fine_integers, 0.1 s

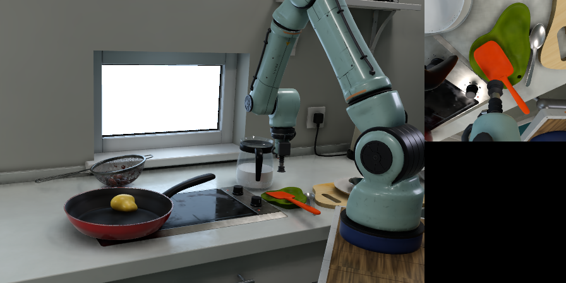R 531 -368 88, -6 7 -100, -93 -36 3, 40. Camera 318 1025 497, 29 -93 -23, -95 -30 5
53149,-36849,8843,-25720,17615,1383,4000

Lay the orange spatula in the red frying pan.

53178,-36791,8137,-25728,17609,1385,4000
